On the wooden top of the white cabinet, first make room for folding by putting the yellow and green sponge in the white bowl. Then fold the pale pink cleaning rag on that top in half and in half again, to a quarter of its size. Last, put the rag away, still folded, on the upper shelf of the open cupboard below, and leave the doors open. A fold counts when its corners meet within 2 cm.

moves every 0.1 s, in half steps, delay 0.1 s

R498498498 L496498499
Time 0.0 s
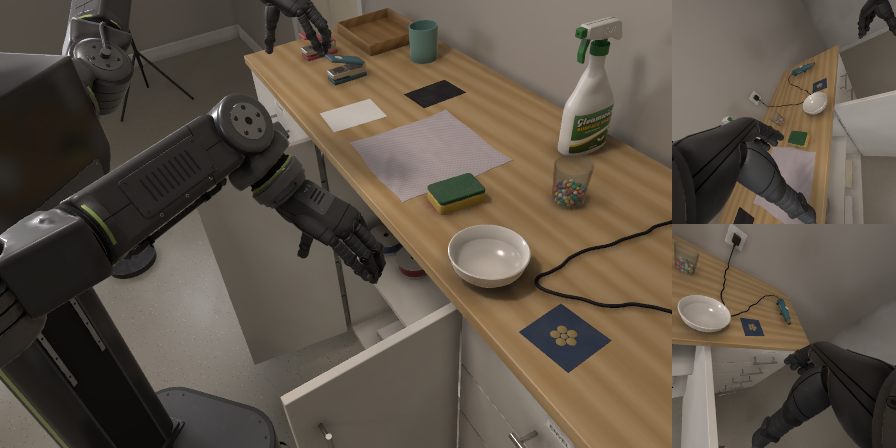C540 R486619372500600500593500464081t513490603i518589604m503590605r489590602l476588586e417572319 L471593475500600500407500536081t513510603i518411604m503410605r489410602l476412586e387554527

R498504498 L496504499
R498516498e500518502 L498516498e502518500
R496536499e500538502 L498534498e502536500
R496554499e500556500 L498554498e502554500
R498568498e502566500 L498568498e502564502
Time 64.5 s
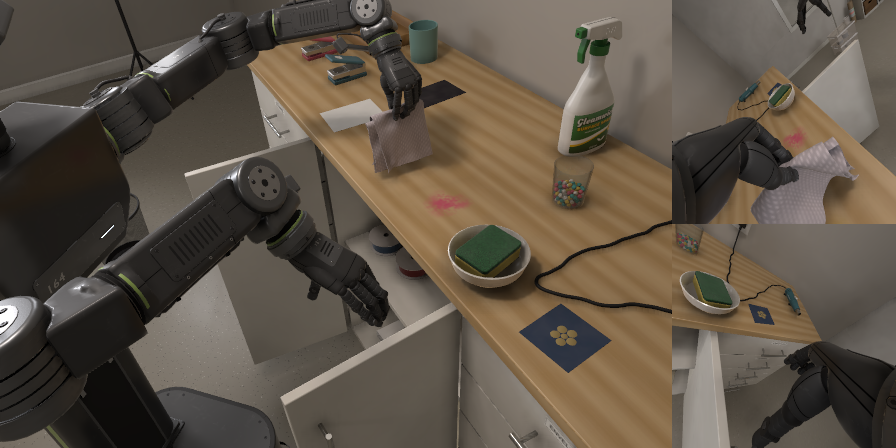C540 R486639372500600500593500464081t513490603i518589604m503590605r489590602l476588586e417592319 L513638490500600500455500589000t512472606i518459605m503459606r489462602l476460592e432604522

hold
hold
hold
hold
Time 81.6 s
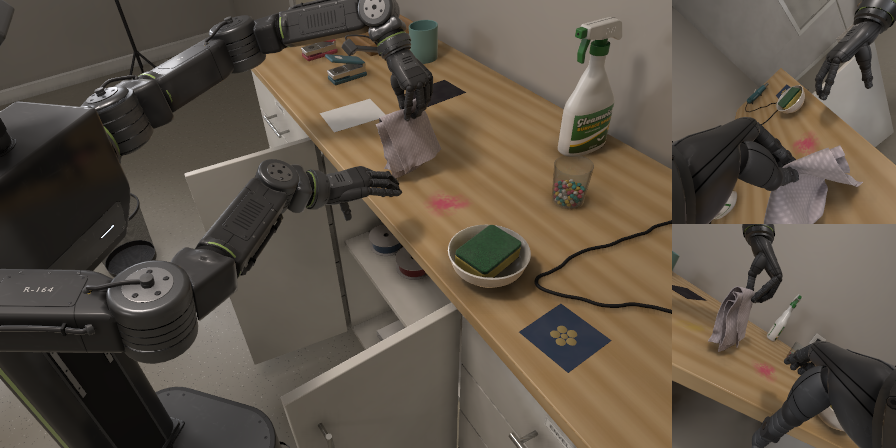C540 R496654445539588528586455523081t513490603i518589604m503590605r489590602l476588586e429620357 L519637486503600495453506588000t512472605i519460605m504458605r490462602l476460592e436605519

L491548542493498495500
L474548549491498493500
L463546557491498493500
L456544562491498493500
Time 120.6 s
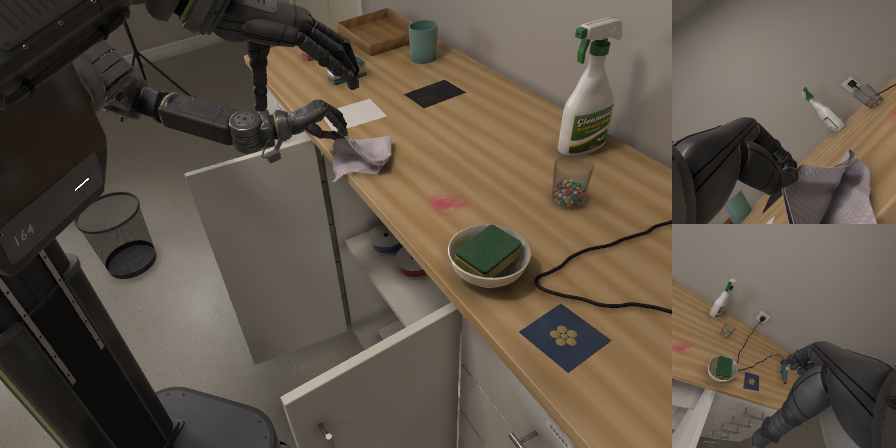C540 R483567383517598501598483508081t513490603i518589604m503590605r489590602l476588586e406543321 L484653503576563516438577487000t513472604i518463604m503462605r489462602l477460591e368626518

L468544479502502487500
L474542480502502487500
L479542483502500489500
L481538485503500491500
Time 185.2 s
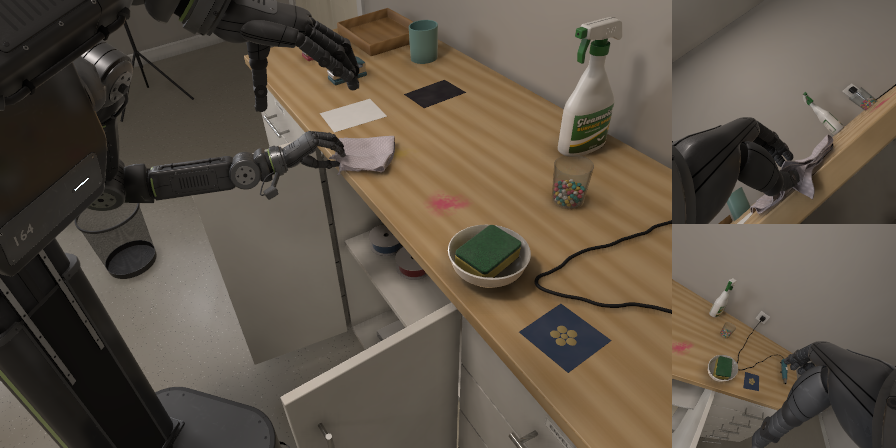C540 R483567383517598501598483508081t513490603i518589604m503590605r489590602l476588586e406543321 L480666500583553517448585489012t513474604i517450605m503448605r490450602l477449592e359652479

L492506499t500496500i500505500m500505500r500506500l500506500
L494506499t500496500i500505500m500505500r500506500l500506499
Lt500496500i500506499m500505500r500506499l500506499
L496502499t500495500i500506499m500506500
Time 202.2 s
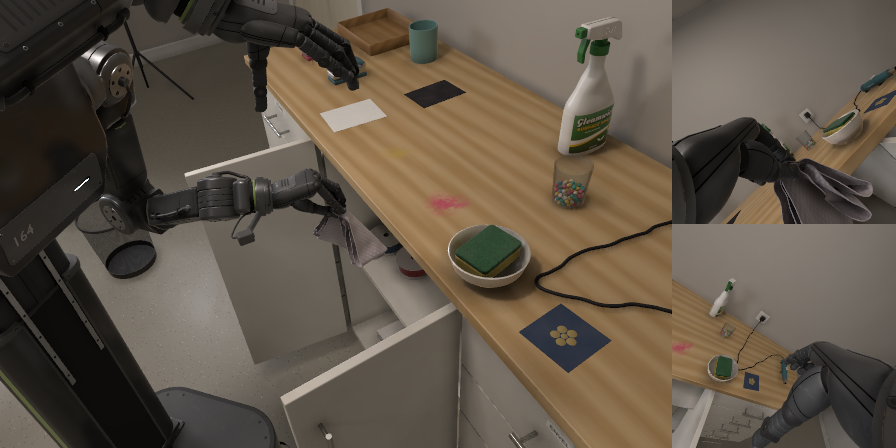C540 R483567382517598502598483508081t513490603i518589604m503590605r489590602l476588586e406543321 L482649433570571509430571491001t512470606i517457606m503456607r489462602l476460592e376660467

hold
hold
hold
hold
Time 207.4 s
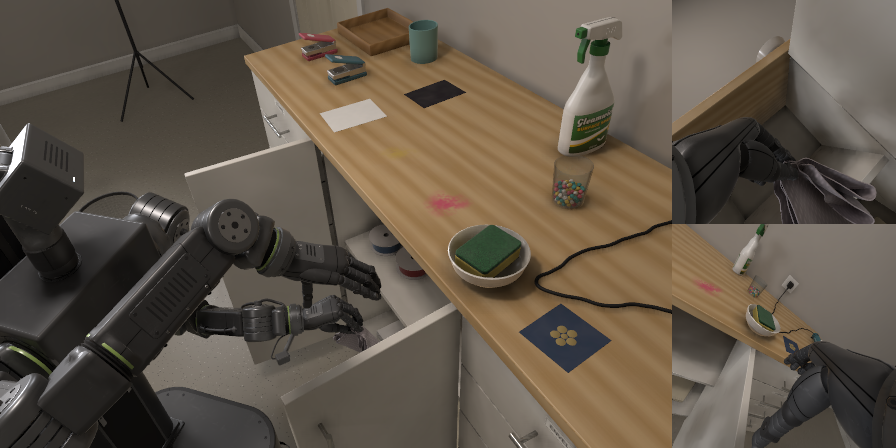C540 R482647383517598502598483508081t513490603i518589604m503590605r489590602l476588586e405623321 L482728433570571509430571491001t512470606i517457606m503456607r489462602l476460592e375740467

hold
L513500506e523502516
L531498515500498500500e551502536
L557498527e580502549
L580496537500496500500e593500545
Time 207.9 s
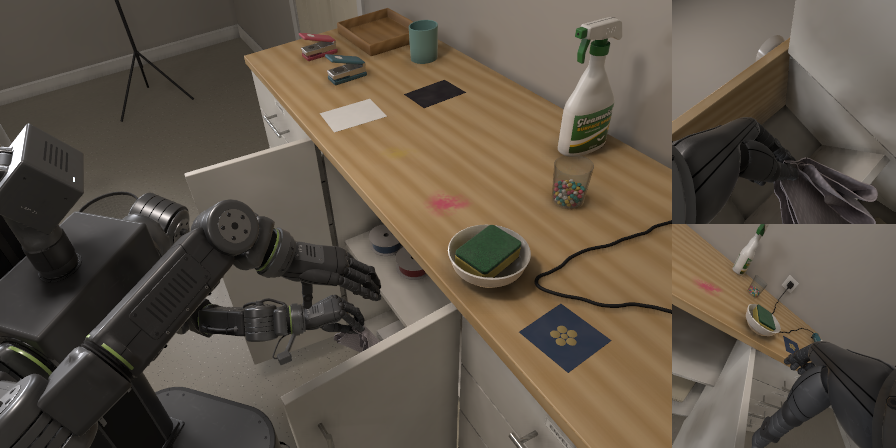C540 R482647382517598502598482508081t513490603i518589604m503590605r489590602l476588586e405623321 L484729434570571510430571491001t512470606i517457606m503456607r489462602l476460592e381740471

L600494548e600498535
L615492555500494498500e602494527
L624492560
L628492561500494498500
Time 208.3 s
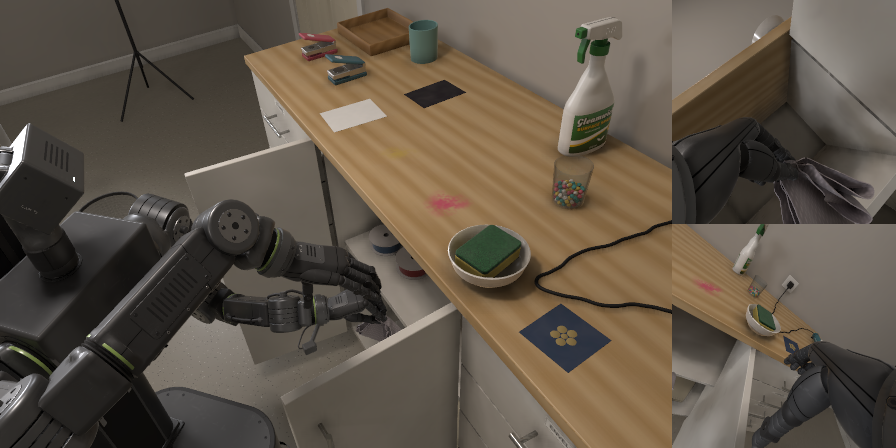C540 R482647383517598502598482508081t513490603i518589604m503590605r489590602l476588586e405623321 L499728441570571511430571489001t512470606i517457606m503456607r489462602l476460592e396739476

L629494563498494500500
L628494561
L626498559500496500500
L622500558
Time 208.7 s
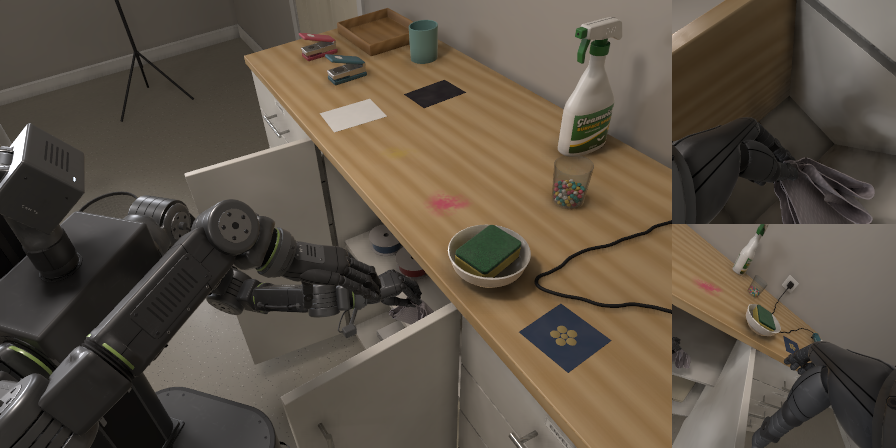C540 R482647383517598501598482508081t513490603i518589604m503590605r489590602l476588586e405623321 L516728449570571512430571487001t512470606i517457606m503456607r489462602l476460592e407737477

L620504558e587466507
L617508557500500498500e584462506
L616510557e584458502
L615512555499500496500e584456493
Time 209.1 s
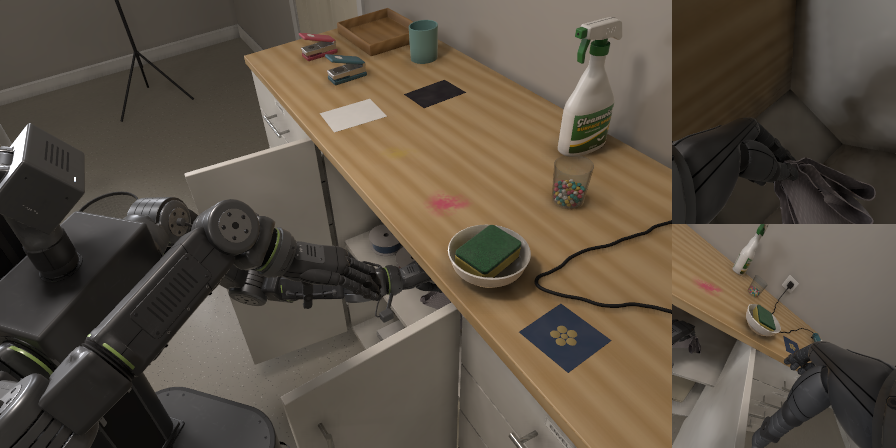C540 R482647383517598501598482508081t513490603i518589604m503590605r489590602l476588586e405623321 L535729457569571513431571487001t512470606i517457606m503456607r489462602l476460592e421732478

L611514554
L604518551
L580534539501500496500
R498498498 L551552524501500496500
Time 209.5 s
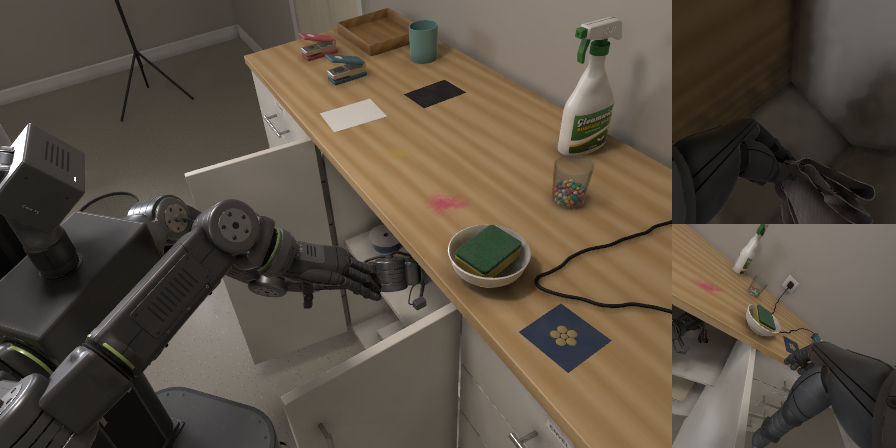C540 R483647383517598501598482508081t513490603i518589604m503590605r489590602l476588586e405623321 L553731466570570513432572486001t512470606i517457606m503456607r489462602l476460592e433726477

L517568505503500493500
L492578491
L470582481501502496500e472530444
L455580475501502496500e461536450
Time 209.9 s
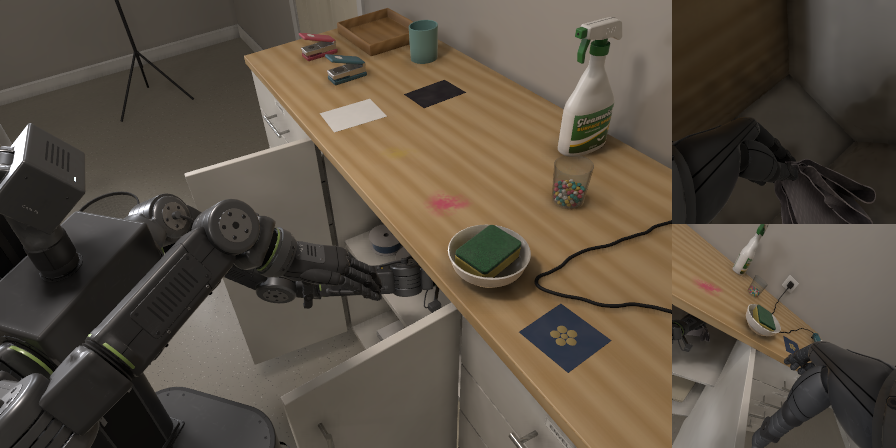C540 R483647383517598501598483508081t513490603i518589604m503590605r489590602l476588586e405623321 L559739469572567514434574486001t512470606i517457606m503456607r489462602l476460592e437725469

L443574473501500496500e449538464
L436568471501500494500e445536485
L432560469e443532500
L431556467501500496500
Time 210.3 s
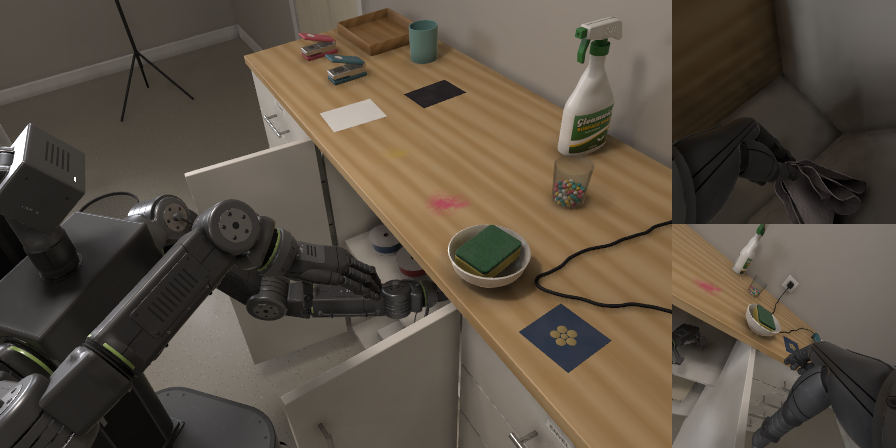C540 R483647383517598501598483508081t513490603i518589604m503590605r489590602l476588586e405623321 L551753465574566514436575487001t512470606i517457606m503456607r489462602l476460592e428732463

L434550469
L438546470500500500500
L440540472e456518514
L443538473498500502500e458516513
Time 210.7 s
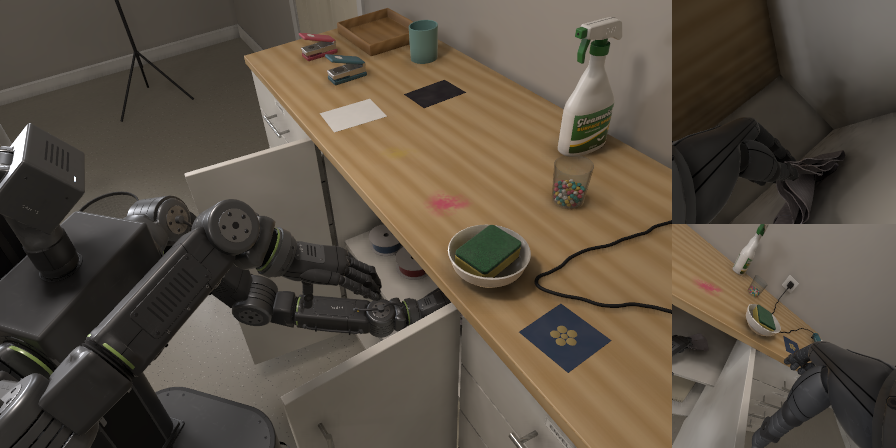C540 R483647383517598501598483508081t513490603i518589604m503590605r489590602l476588586e405623321 L541761460575565514436576487001t512470606i517457606m503456607r489462602l476460592e420735464

L447532477499500504500e461514511
L452528478499500506500e465512508
L458522479e471508509
L465516484499500506500e476506512
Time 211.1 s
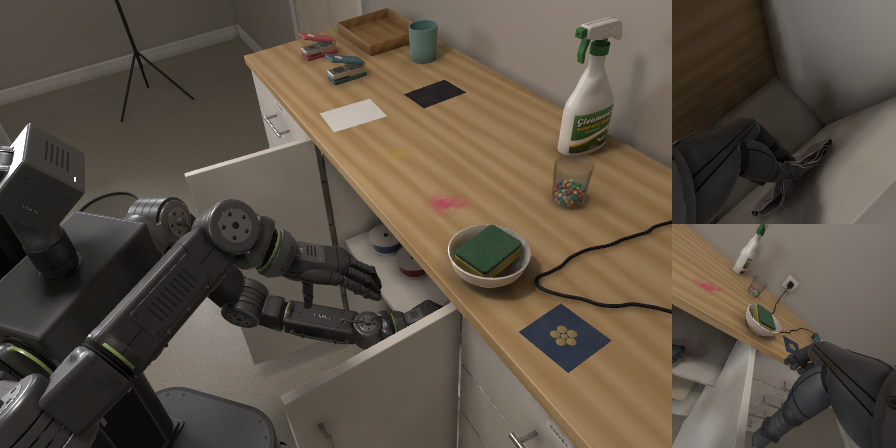C540 R483647383517598502598483508081t513490603i518589604m503590605r489590602l476588586e405623321 L534765457574566514435575487001t512470606i517457606m503456607r489462602l476460592e415737466

L476510488
hold
hold
L496500499
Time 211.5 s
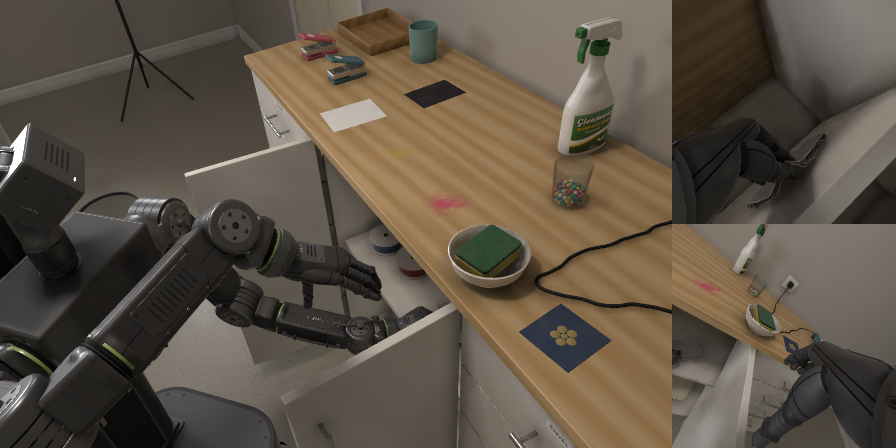C540 R483647383517598502598483508081t513490603i518589604m503590605r489590602l476588586e405623321 L530768455572568514433573487001t512470606i517457606m503456607r489462602l476460592e412738467

hold
hold
hold
L504484499
L511470502
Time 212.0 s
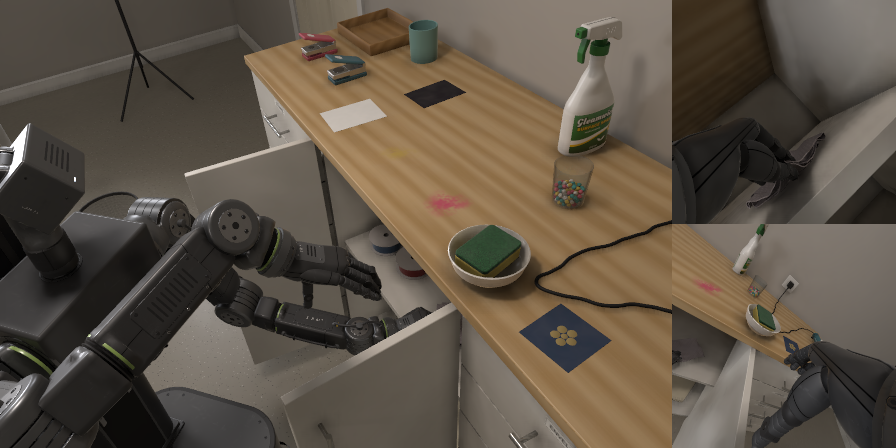C540 R483647383517598501598483508081t513490603i518589604m503590605r489590602l476588586e405623321 L529768455572568514433573487001t512470606i517457606m503456607r489462602l476460592e412738467

L519450503502502498500
L525438506
L538426506
L548420508
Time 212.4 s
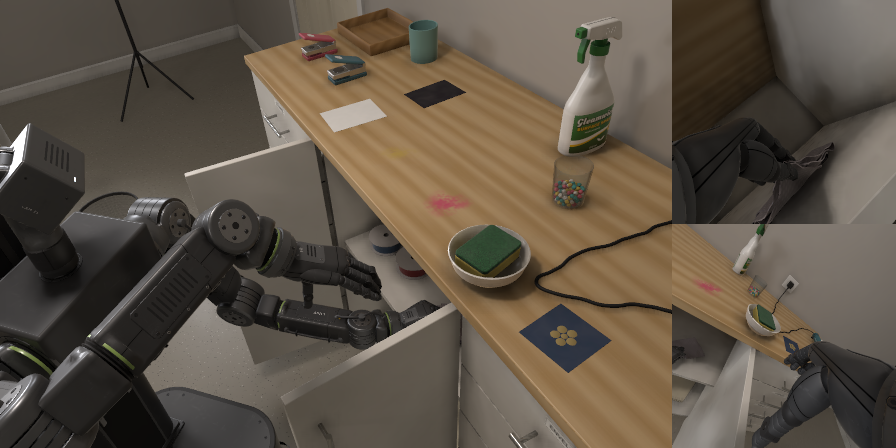C540 R483647383517598501598483508081t513490603i518589604m503590605r489590602l476588586e405623321 L532761455572568514433574488001t512470606i517457606m503456607r489462602l476460592e413738467

L560416508
L566416509
L570418508
L574420507
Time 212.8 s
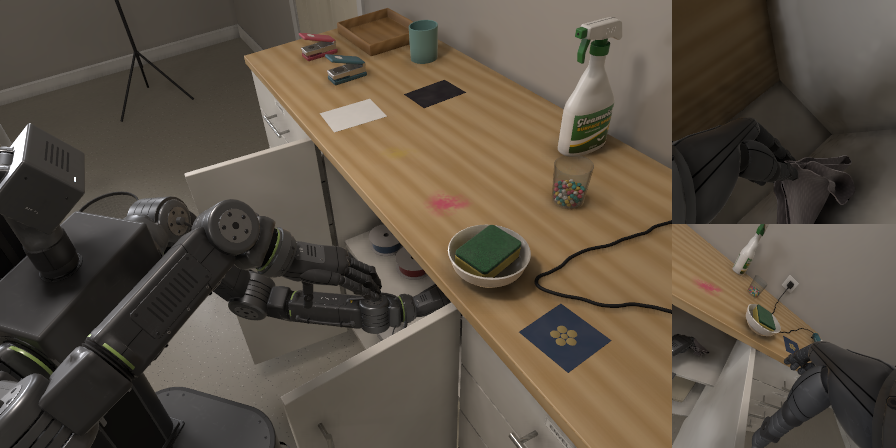C540 R483647383517598501598483508081t513490603i518589604m503590605r489590602l476588586e405623321 L541749457572568514434574488001t512470606i517457606m503456607r489462602l476460592e420735469

L574426507
L577432509
L574438507500500498500
L570444508
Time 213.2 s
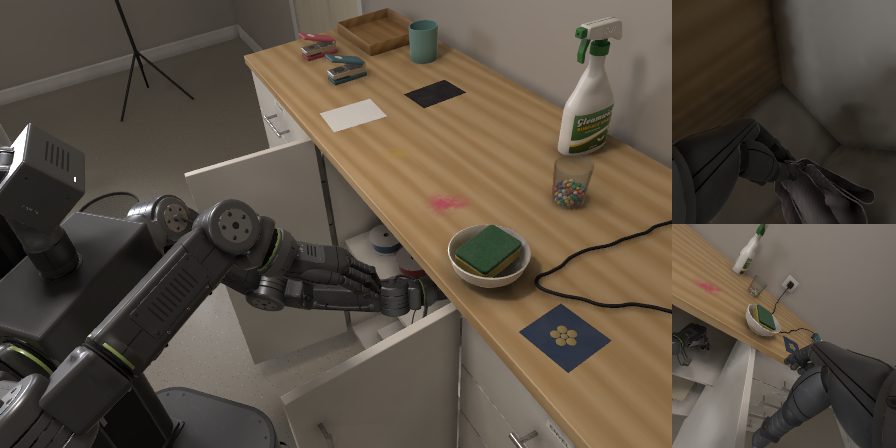C540 R483647383517598501598483508081t513490603i518589604m503590605r489590602l476588586e405623321 L553739458572568514434574488001t512470606i517457606m503456607r489462602l476460592e431729469

L558454506
L545464504500500498500
L527476501
hold
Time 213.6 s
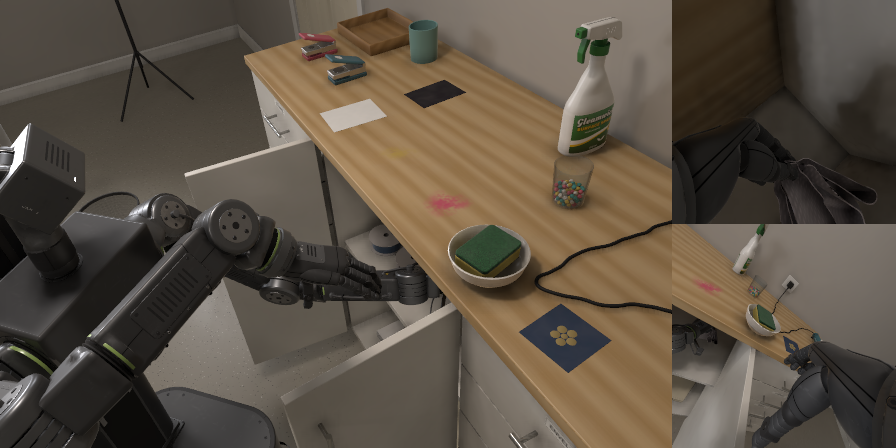C540 R483647383517598501598483508081t513490603i518589604m503590605r489590602l476588586e405623321 L562732459573567514434574488001t512470606i517457606m503456607r489462602l476460592e441722467

hold
hold
hold
hold
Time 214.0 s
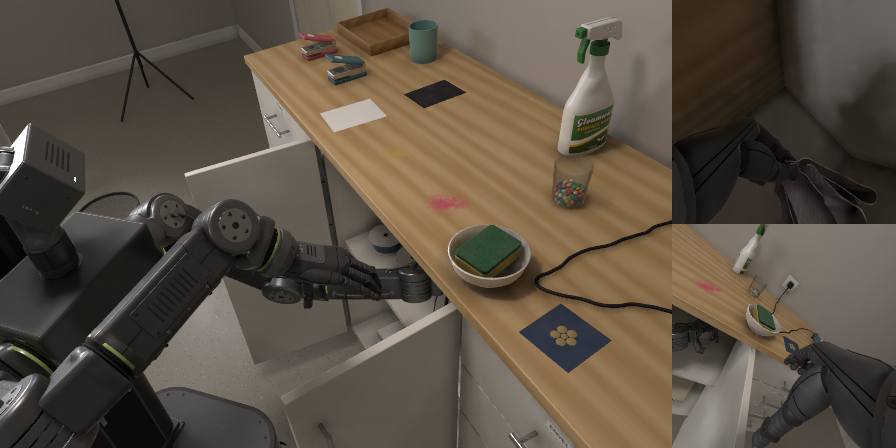C540 R483647383517598501598483508081t513490603i518589604m503590605r489590602l476588586e405623321 L563731459573567514434574488001t512470606i517457606m503456607r489462602l476460592e442721466

hold
hold
hold
hold
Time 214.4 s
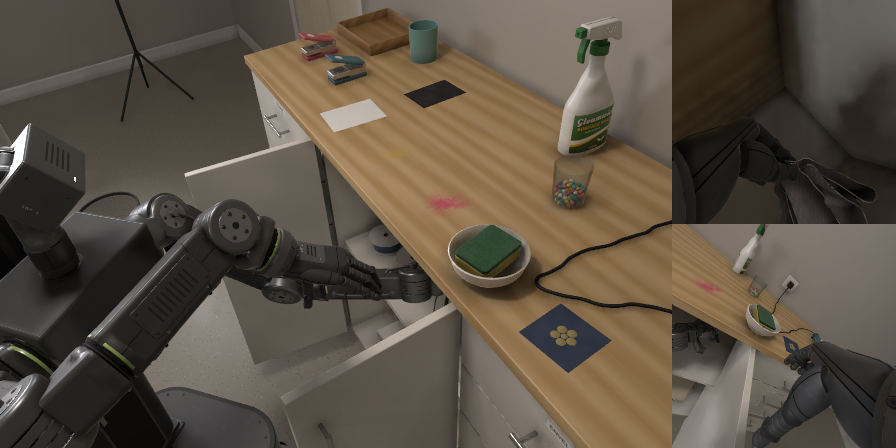C540 R483647383517598501598483508081t513490603i518589604m503590605r489590602l476588586e405623321 L563731459573567514434574487001t512470606i517457606m503456607r489462602l476460592e442721466

hold
hold
hold
hold
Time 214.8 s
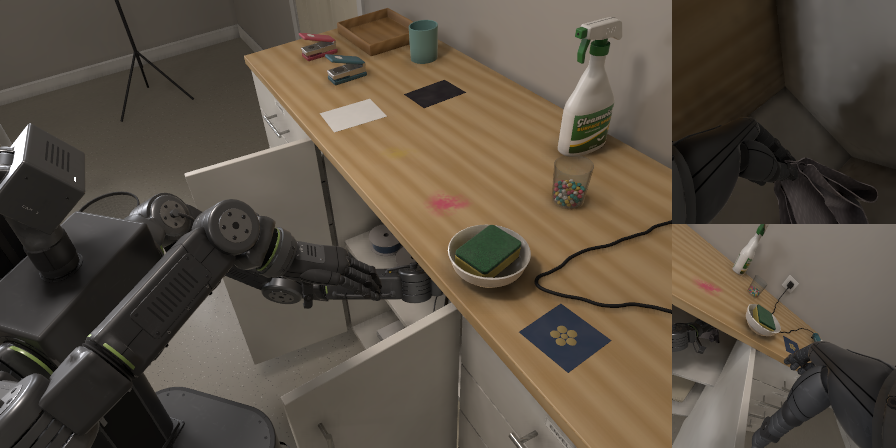C540 R483647383517598501598483508081t513490603i518589604m503590605r489590602l476588586e405623321 L563731459573567514434574487001t512470606i517457606m503456607r489462602l476460592e442721466

hold
hold
hold
hold
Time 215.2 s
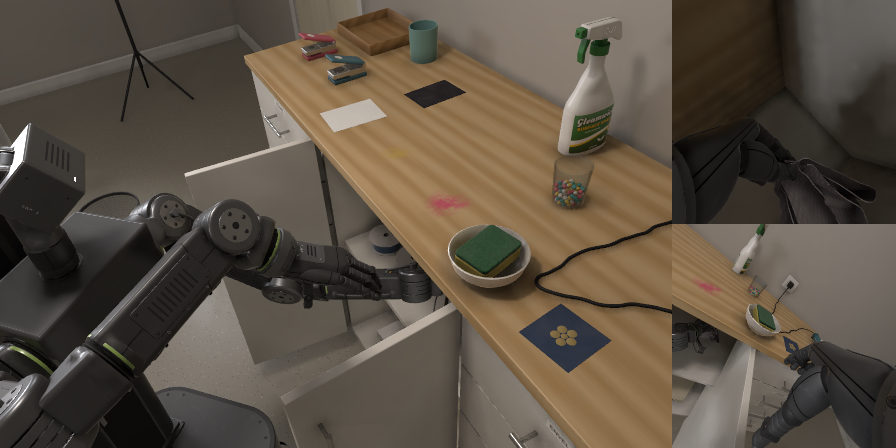C540 R483647383517598501598483508081t513490603i518589604m503590605r489590602l476588586e405623321 L563731459573567514434574487001t512470606i517457606m503456607r489462602l476460592e442721466

hold
hold
hold
hold
hold
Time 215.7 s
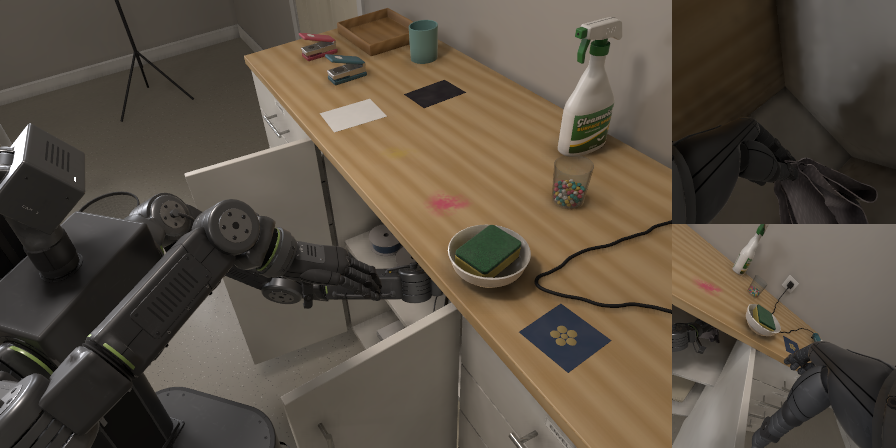C540 R483647383517598501598483508081t513490603i518589604m503590605r489590602l476588586e405623321 L563731459573567514434574487001t512470606i517457606m503456607r489462602l476460592e442721466

hold
L498510498502500498500
L495526497e498502488
L493546495501500494500e494506479
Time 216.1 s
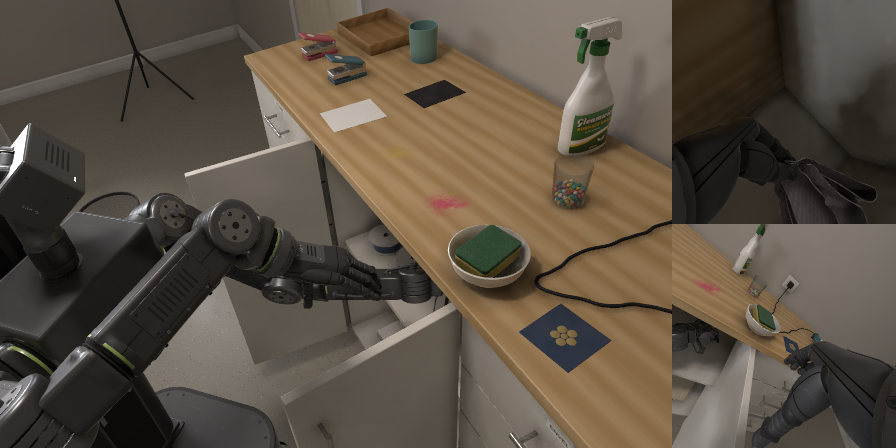C540 R483647383517598501598483508081t513490603i518589604m503590605r489590602l476588586e405623321 L563733459574566514435575488001t512470606i517457606m503456607r489462602l476460592e442721466

L489562494503500493500
L483572493503500491500
L477574496503500493500
L468568502501500494500
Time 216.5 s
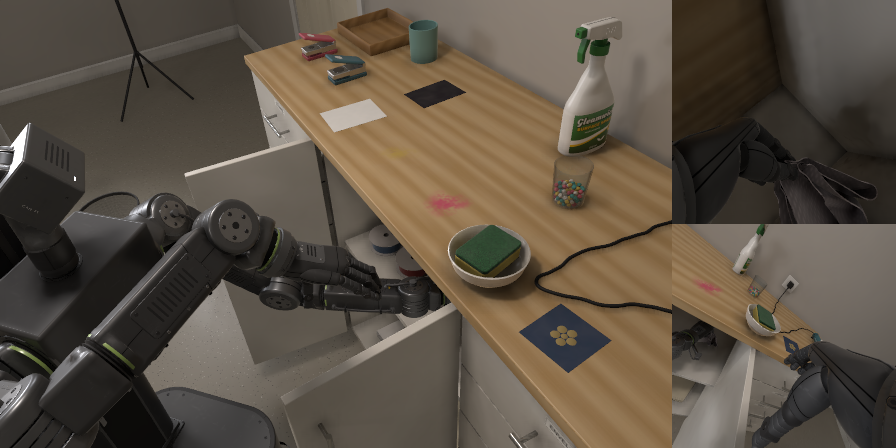C540 R483647383517598501598483508081t513490603i518589604m503590605r489590602l476588586e405623321 L562743458576563515438577488001t512470606i517457606m503456607r489462602l476460592e440723463

L460558513501500494500
L452548527
L447538536501502496500
L444532542
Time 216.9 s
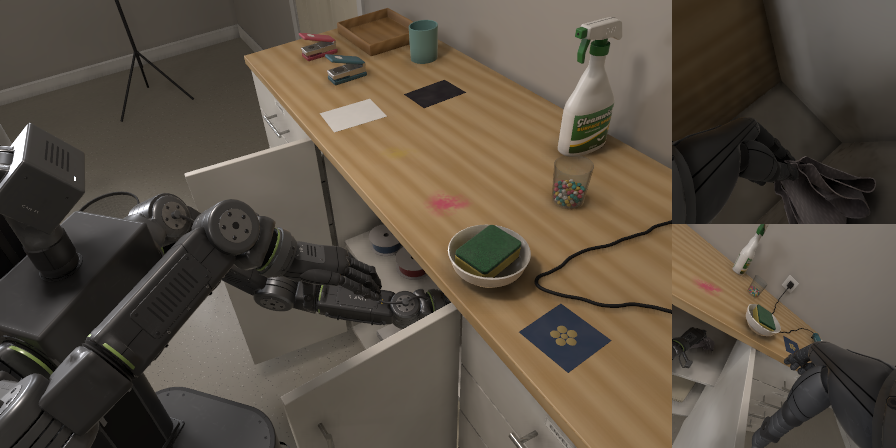C540 R483647383517598502598483508081t513490603i518589604m503590605r489590602l476588586e405623321 L555751461577561515440579489001t512470606i517457606m503456607r489462602l476460592e435726467

L445528544
L442528541500500498500
L441530535
L438532519
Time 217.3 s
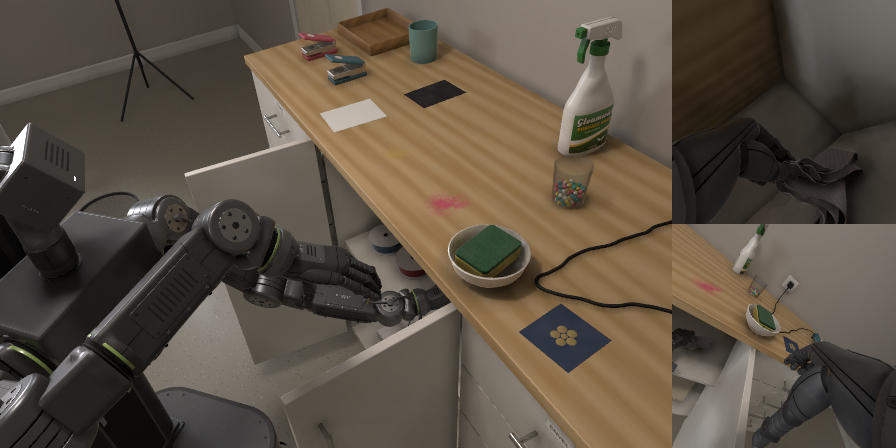C540 R483647383517598502598483508081t513490603i518589604m503590605r489590602l476588586e405623321 L547756467578561515440579489001t512470606i517457606m503456607r489462602l476460592e427730473

L439534500500500502500
L440534484499500504500
L443534475499500506500
L447530473499500506500
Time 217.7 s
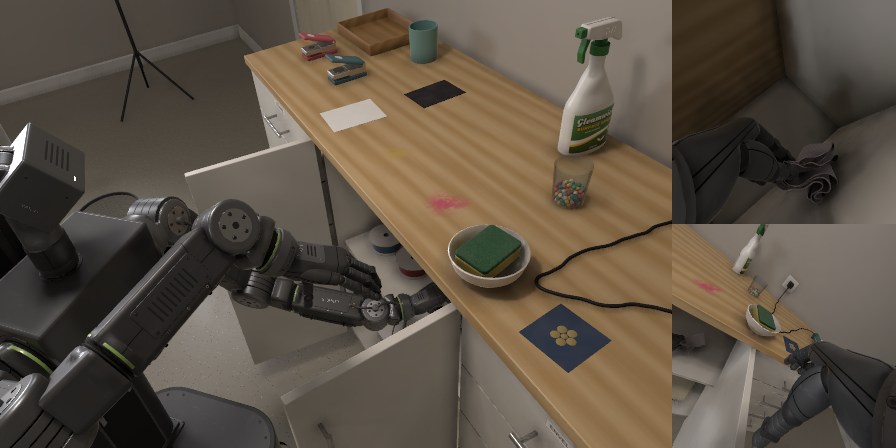C540 R483647383517598501598483508081t513490603i518589604m503590605r489590602l476588586e405623321 L538761467577562514439578489001t512470606i517457606m503456607r489462602l476460592e420734475

L452524472499500508500
L456520471499500508500
L459516473497500509500
L461514476497500509500
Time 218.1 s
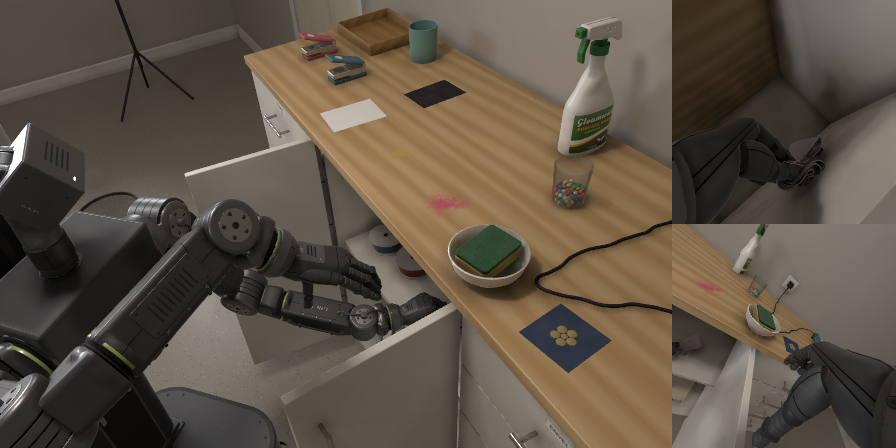C540 R483647383517598501598483508081t513490603i518589604m503590605r489590602l476588586e405623321 L532765463575565514436576489001t512470606i517457606m503456607r489462602l476460592e415736473

L466510480
L477508486499500504500
hold
L493500497500500502500
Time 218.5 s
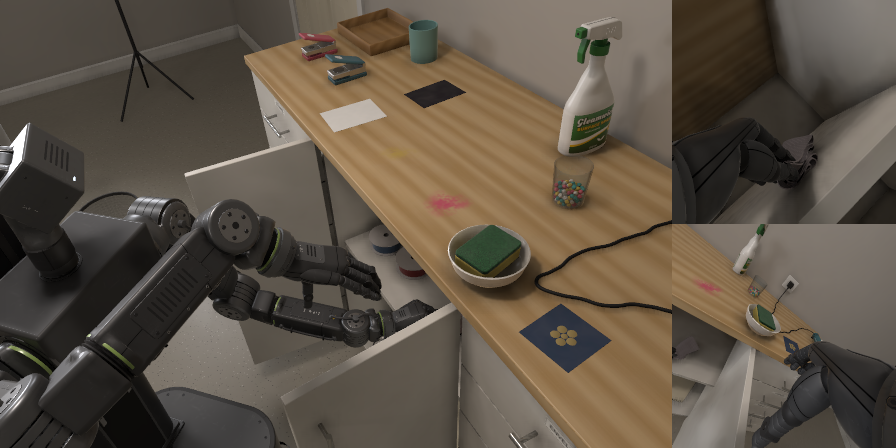C540 R483647383517598501598483508081t513490603i518589604m503590605r489590602l476588586e405623321 L527767460572568514434574488001t512470606i517457606m503456607r489462602l476460592e410738472

hold
L498498498
hold
hold
L504488499500500502500
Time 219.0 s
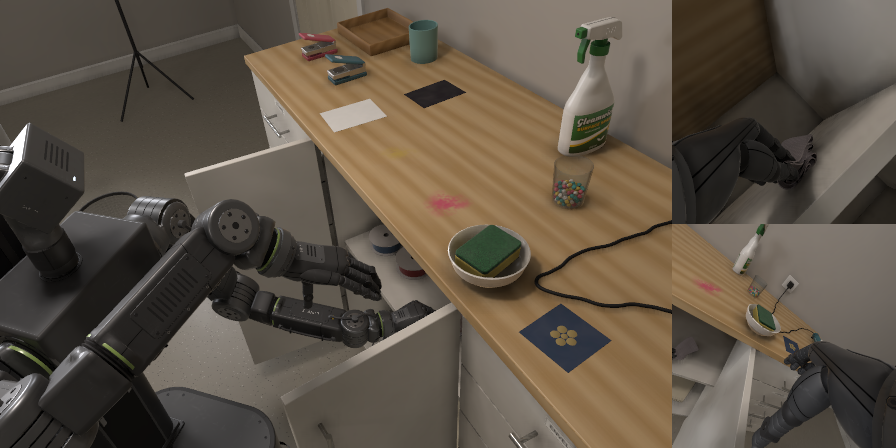C540 R483647383517598501598483508081t513490603i518589604m503590605r489590602l476588586e405623321 L527767460572568514433573488001t512470606i517457606m503456607r489462602l476460592e409738472

L508474501e505502491
L517456503499500506500e511498496
L523442504497498509500e522494508
L534432506498500511500
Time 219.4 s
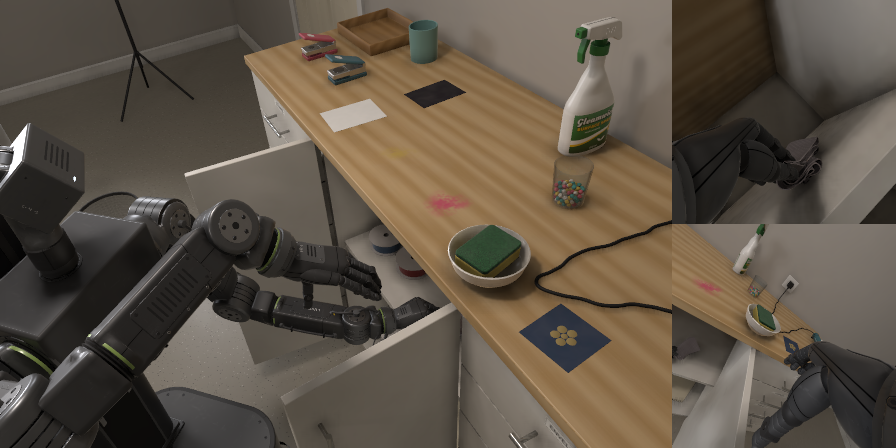C540 R483647383517598502598483508081t513490603i518589604m503590605r489590602l476588586e405623321 L529763460570570514431571487001t512470606i517457606m503456607r489462602l476460592e410738471

L542426507496500513500
L550422509497500517500
L559420512497500519500
L563420513496502521500
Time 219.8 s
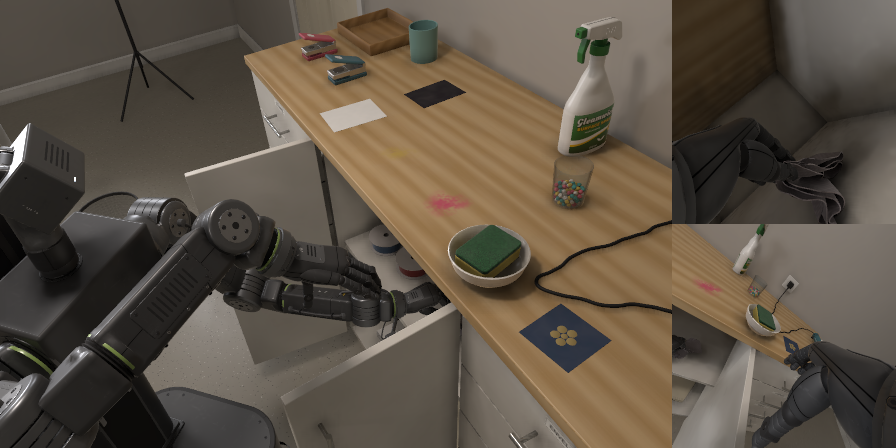C540 R483647383517598501598483508081t513490603i518589604m503590605r489590602l476588586e405623321 L535753461566574513427567486001t512470606i517457606m503456607r489462602l476460592e416735475

L566422515496502521500
L566426517495502519500
L568430517497500519500
L568436519497500519500
